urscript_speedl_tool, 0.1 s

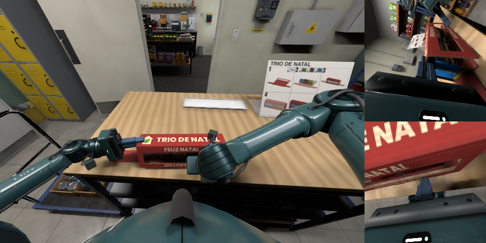R 69 415 219, 0 91 41, 100 0 1, 0. L -148 343 284, 98 2 22, 0 100 -8, 2. Base. Head 0 41. Camera 445, 0 66 75, 100 0 0

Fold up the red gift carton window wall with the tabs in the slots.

speedl(in_tool([0.045, 0.000, 0.039, 0.00, 0.25, 0.00]), a=5) # right
rq_move(255) # right
speedl(in_tool([0.000, 0.000, 0.000, 0.00, 0.00, 0.00]), a=5) # left
rq_move(255) # left
set_base([0.000, 0.000, 0.00])
set_head([0.00, 0.00])
